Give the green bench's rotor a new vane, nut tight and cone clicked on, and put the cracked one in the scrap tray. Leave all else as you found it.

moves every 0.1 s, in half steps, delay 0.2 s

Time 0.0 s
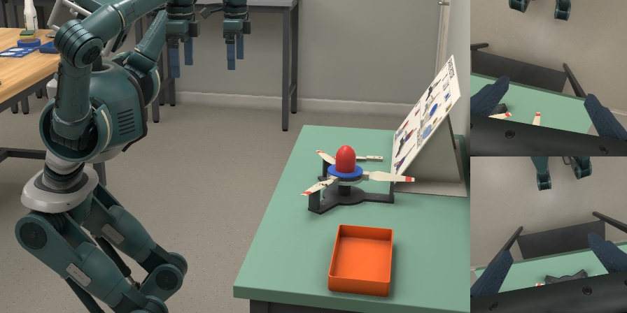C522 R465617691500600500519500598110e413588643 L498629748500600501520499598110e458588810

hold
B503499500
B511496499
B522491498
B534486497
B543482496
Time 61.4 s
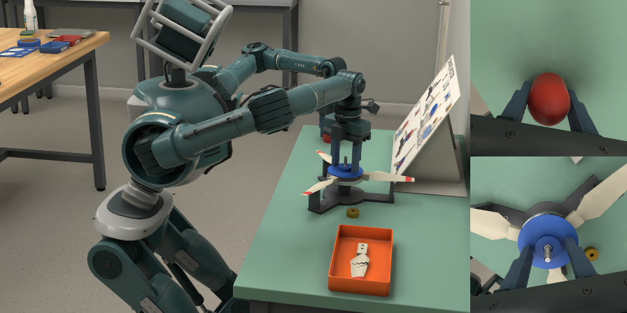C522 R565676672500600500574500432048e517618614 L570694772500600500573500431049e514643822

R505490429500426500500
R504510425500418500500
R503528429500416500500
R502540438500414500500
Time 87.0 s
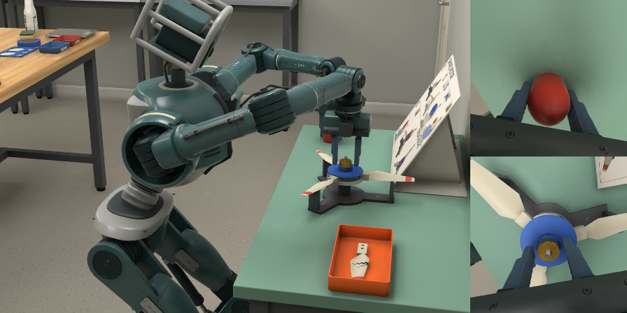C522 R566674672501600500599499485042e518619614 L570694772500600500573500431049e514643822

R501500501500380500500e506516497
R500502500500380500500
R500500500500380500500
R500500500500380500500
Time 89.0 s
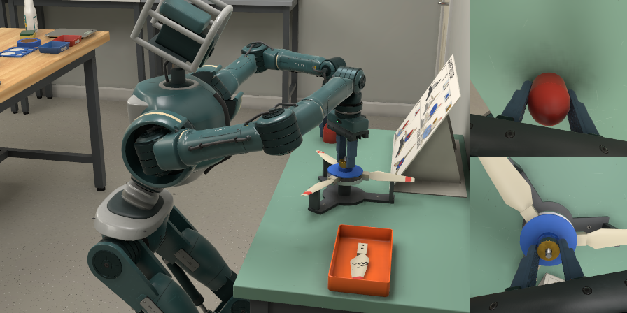C522 R566674672500600501453500588029e521630612 L570694772500600500573500431049e514643822

R500500500500548500500
R500500500500590500500
R500500500500610500500
R500500500500614500500e494482503
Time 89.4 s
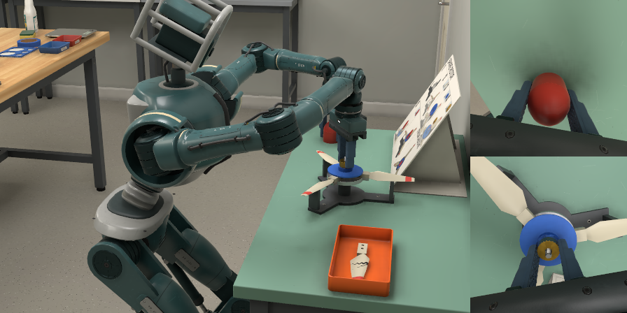C522 R566674672501600501475500597029e521629612 L570694772500600500573500431049e514643822

R500500500500614500500
R500500500500614500500
R500500500500614500500e493480504
R501500501500616500500
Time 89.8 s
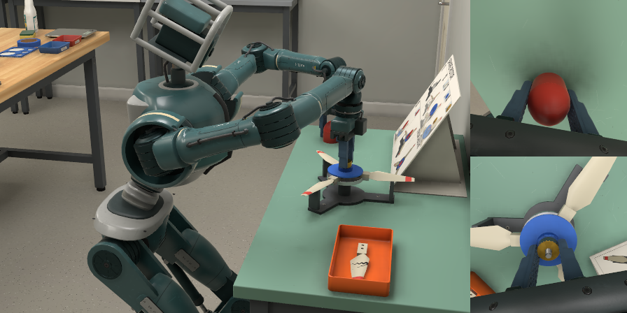C522 R566674672501600500555500583029e520626612 L570694772500600500573500431049e514643822

R501500501500616500500
R501500501500614500500
R501500501500614500500e491476505
R501500501501616499500
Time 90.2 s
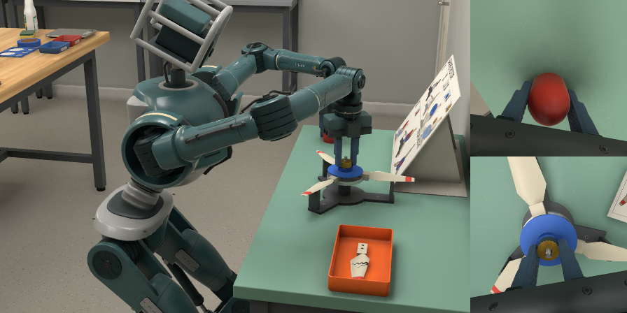C522 R566674672500600500599500513029e519622613 L570694772500600500573500431049e514643822

R501500501500614500500
R501500501500614500500
R501500501500614500500e490474512
R501500501499614499500
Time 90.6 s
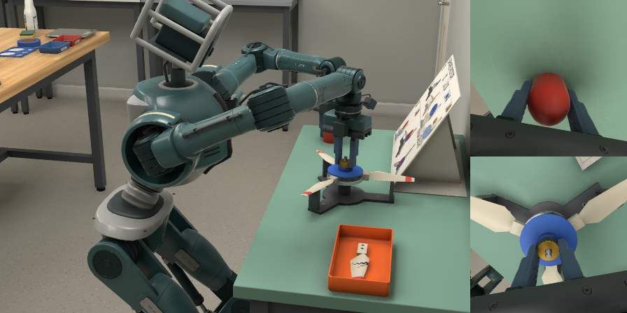C522 R566674672500600499575500434028e517618615 L570694772500600500573500431049e514643822

R501500501499614499500
R501500501499614499500
R501500501499616499500
R501500501499616499500e488470519
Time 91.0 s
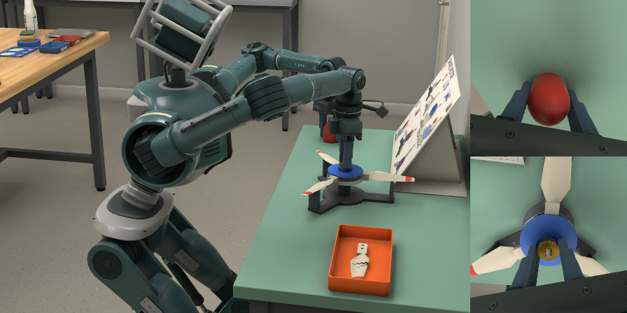C522 R566674672499600500501500400028e515613617 L570694772500600500573500431049e514643822

R501500501500614500500
R501500501500610500500
R500500500500594500500
R500500500500574500500
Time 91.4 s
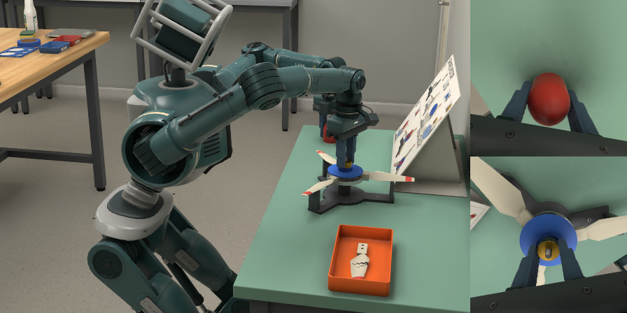C522 R566674672499600500425500434028e513607620 L570694772500600500573500431049e514643822

R500500500500564500500e489482518
R500500500500564500500
R500500500499564501500
R500500500499560501500
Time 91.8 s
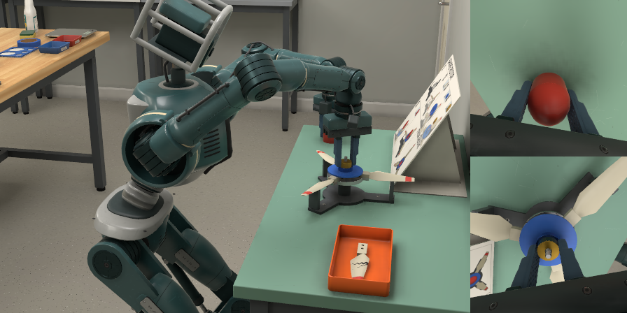C522 R566674672500600501402500482029e510603623 L570694772500600500573500431049e514643822

R500500500500540500500
hold
hold
R499500499500520500500
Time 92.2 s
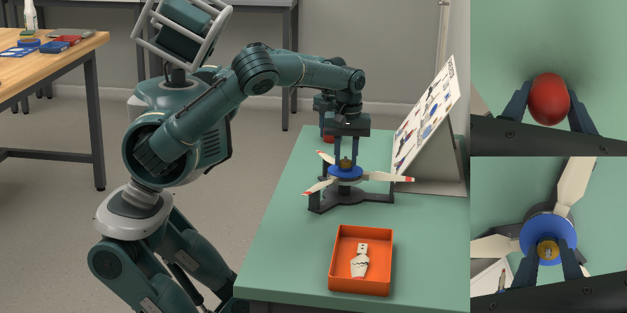C522 R566674672500600500401500515029e509601626 L570694772500600500573500431049e514643822

R499500499500538500500
R499500501500544500500
R499500501499542501500
R499500501500526503500
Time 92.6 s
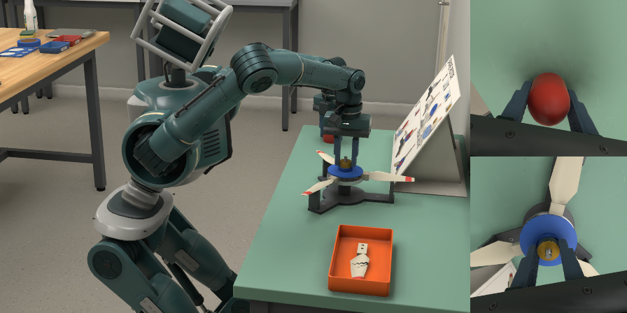C522 R566674672500600500404500528030e508600627 L570694772500600500573500431049e514643822

R499500501501510501500
hold
hold
R499500499500500500514
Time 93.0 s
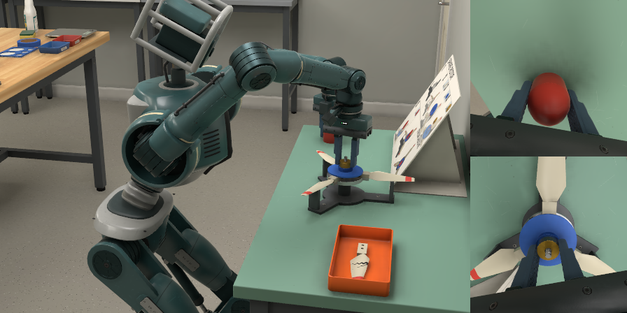C522 R566674672500600500411500546029e508599629 L570694772500600500573500431049e514643822

hold
R500498500
hold
R500486500 L500486492
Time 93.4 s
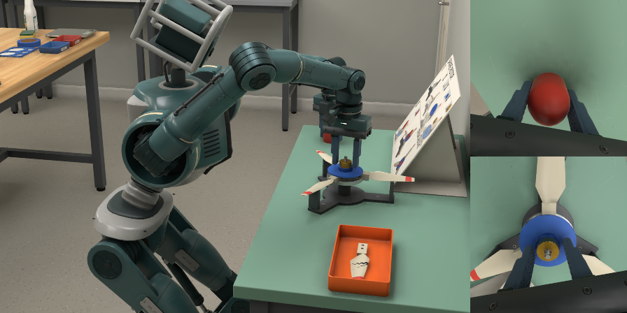C522 R566674672500600500412500547043e508599629 L570694772500600500573500431049e514643822

R499460499 L499462479
R492444483500496500527 L499446455
R480444458500492500500 L497444429
R469454434500488500500 L498448409
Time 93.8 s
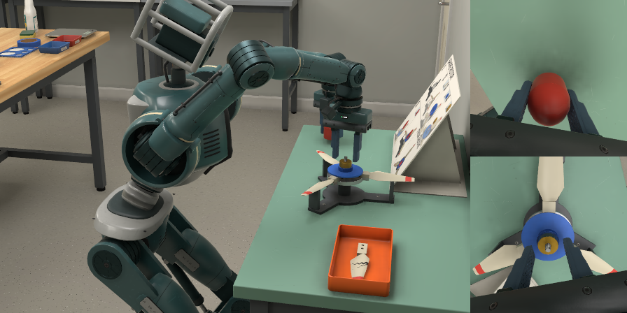C522 R566669672500600500411500546043e506598629 L570689768501600500573500431049e515641822

R461466416500486500500 L495454401
R457480406500484500500 L497460399
R457488404499484501500 L497464399e548444434
R456492402499484501500e451520409 L495466398499500501500
